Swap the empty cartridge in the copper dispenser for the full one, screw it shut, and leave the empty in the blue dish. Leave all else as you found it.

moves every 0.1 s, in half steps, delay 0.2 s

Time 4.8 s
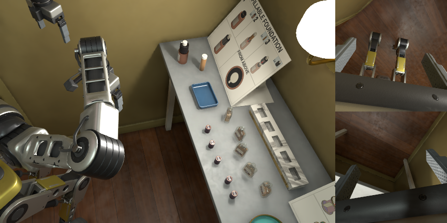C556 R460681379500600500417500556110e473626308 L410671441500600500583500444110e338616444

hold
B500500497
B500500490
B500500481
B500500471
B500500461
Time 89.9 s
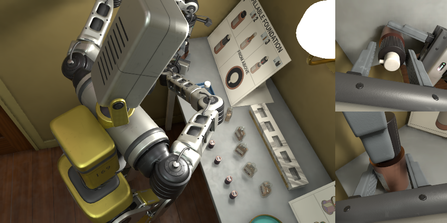C556 R531728483538526589592500461044e545687377 L529715479500600500471500404050e460644467

L500500500500500500462
hold
L500500500500524500500
L500500500500568500500
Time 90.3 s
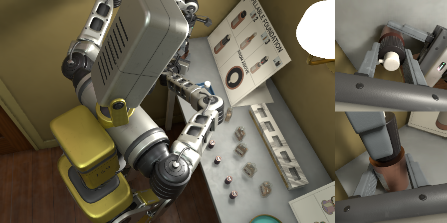C556 R531728483538526589592500461044e545687377 L529715479500600500471500404038e460644467

L500500500500598500500
L500500500500608500500
L500500500500610500500
L500500498500610500500e498506502
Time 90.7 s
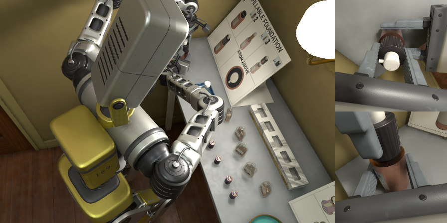C556 R531728483538526589592501461044e545687377 L529715479500600500421500439038e459646468

L500500498500610500500
L500498498500610502500
L500498498500610502500
L498498498500610500500
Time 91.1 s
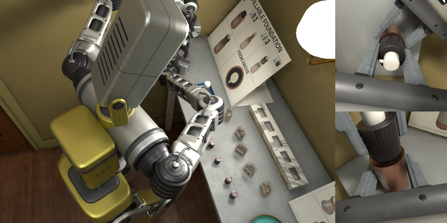C556 R531728483538526589592501461044e545687377 L529715479500600500401500516038e458648469

L498500500500608500500
L498500500500608502500e502506502
L498500500500610502500
L498500500500610502500
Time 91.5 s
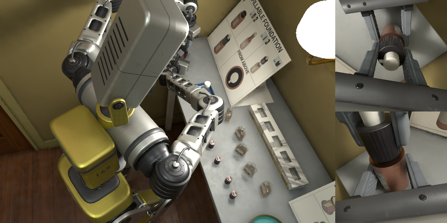C556 R530728483537526589592500461044e545687377 L529715479501600500443500582038e458651470

L496500503500610502500
L496500503500610500500
L496500503502608500500e496500501
L498500502502608502500
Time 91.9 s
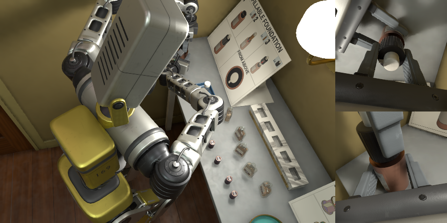C556 R530728483537526589592500461044e545686377 L529715479501600499520501598038e458653470

L498500502502610502500
L499500504502610500500
L499500504500610500500
L499500504500608500500
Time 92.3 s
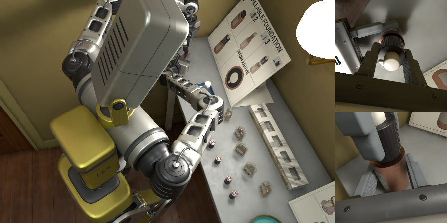C556 R530728483537526589592500461044e545687377 L529716479500600500585500553038e458654470

L499500504502608500500
L499500504502610500500e498500500
L499500504502610500500
L501500504502608500500
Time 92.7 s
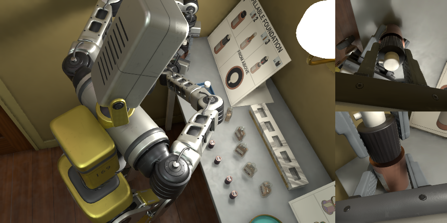C556 R531728483538526589592500461044e545686377 L529716479500600500597500475038e458656471

L501500504500608500500
L501500504500610500500
L501500504500586500500
L500500502502542498500
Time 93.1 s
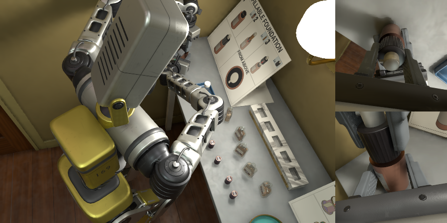C556 R531728483538526589592500461044e545686377 L529716479499600500549500413038e458657471

hold
hold
L500500502500500500500
hold
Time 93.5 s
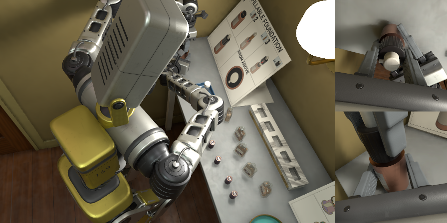C556 R531728483538526589592500461044e545687377 L529716479500600500532500405038e457658471

hold
L500500502500498500514
L500500502500498500512
hold
hold
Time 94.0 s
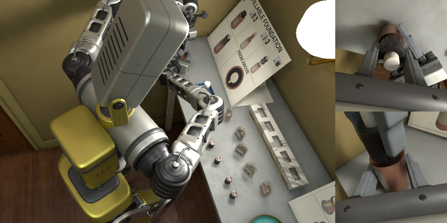C556 R531728483538526589592500461044e545687377 L529716480500600500532500405052e457658471

L500500498500476500500e498490498
L500500500500432500500
L500500500500402500500
L500500500500392500500
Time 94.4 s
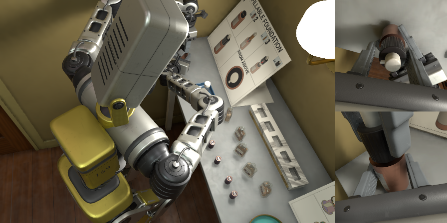C556 R531728483538526589592500461044e545687377 L529716479500600500545500411050e457656471

L500498500500390500500
L500500500500388500500
L500500500500388500500e500490498
L500500500500390500500
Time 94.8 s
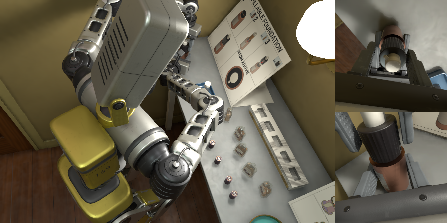C556 R531728483538526589592500461044e545687377 L529716479500600500595500469050e457656471

L500500500500390500500
L500500500500390500500
L500500500500390500500e500490498
L500500500500388500500
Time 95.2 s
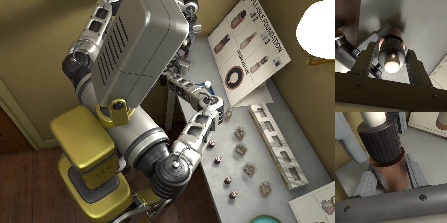C556 R531728483538526589592500461044e545687377 L529716479500600500587500549050e458655470

L500500500500388500500
L500500500500390500500
L500500500500390500500e504490497
L500500498500390500500
